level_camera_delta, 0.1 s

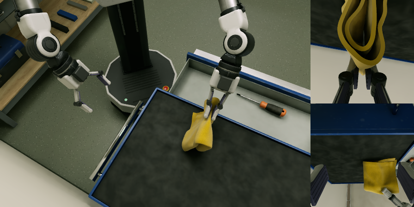R -211 650 383, 50 83 -24, 43 0 90, 96. L 134 663 323, -31 72 -62, 93 11 -35, 9. Camera 1766, -5 88 48, 100 5 0

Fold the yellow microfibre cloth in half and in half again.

R500500500 L473478510501502503496
